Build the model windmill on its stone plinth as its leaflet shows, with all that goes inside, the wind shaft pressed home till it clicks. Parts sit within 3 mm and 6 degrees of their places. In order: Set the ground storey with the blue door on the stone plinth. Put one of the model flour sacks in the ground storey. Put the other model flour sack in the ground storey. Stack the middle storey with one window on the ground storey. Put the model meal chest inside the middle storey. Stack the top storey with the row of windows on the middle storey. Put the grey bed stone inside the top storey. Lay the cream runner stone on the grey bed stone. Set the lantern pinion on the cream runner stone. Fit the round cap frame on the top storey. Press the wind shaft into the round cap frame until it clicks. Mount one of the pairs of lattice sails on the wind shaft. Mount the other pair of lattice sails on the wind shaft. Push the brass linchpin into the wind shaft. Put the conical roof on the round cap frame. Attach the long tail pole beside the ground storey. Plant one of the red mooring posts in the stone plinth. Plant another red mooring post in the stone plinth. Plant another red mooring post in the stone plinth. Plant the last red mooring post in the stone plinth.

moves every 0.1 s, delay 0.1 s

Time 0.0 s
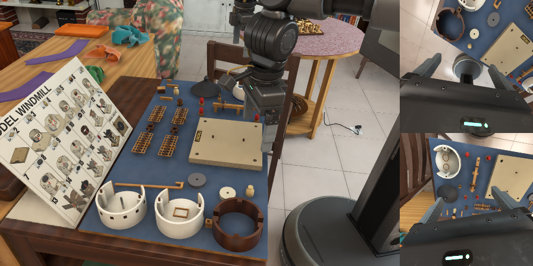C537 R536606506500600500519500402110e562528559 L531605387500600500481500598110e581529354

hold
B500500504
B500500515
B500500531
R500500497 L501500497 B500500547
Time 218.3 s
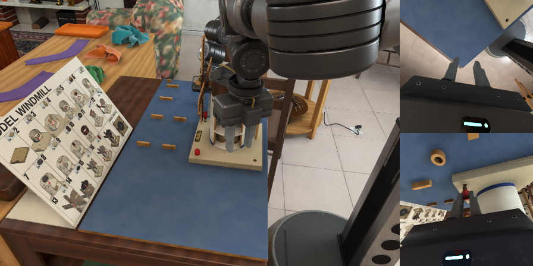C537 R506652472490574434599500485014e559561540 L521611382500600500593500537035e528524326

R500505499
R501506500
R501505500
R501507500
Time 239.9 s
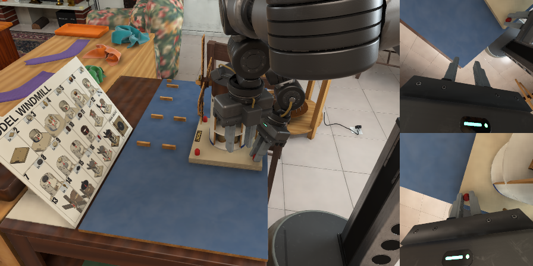C537 R541656422468594487464500593014e551562486 L521611382500600500593500537035e528524326

R500504500
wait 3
R500500500
hold
hold
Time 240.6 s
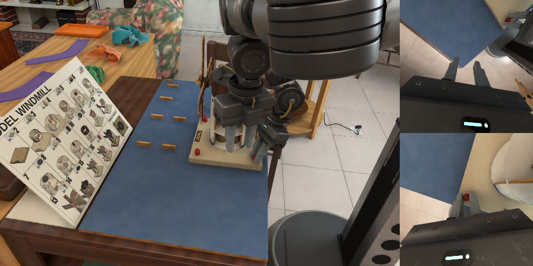C537 R541657422468594487464500593014e551563486 L521611382500600500593500537035e528524326

hold
R500500500500500500535
hold
hold
hold
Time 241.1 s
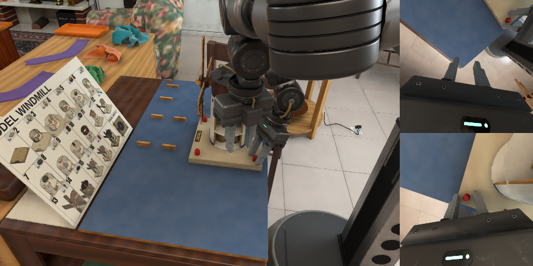C537 R541657422468594488464500593046e551563486 L521611382500600500593500537035e528524326

R500500500
hold
R501496501
R505486502
R509471504
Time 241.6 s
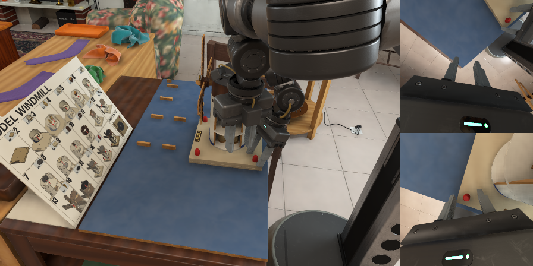C537 R541656422468594488464500593049e551563486 L521611382500600500593500537035e528524326

R511454504
R511441504e485462494
R510434503e480437484
R509435503e482420477
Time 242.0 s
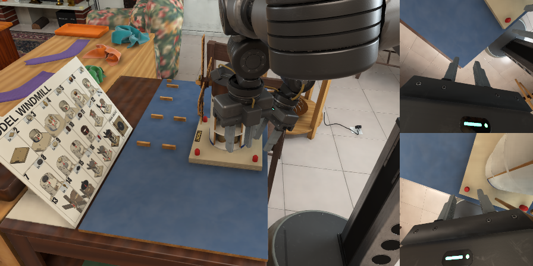C537 R545640423468594487464501593049e547554486 L521611382500600499593500537035e528524326

R508439504e490418476
R508449504e497430482
R506465504e499451489
R503481503e500476496
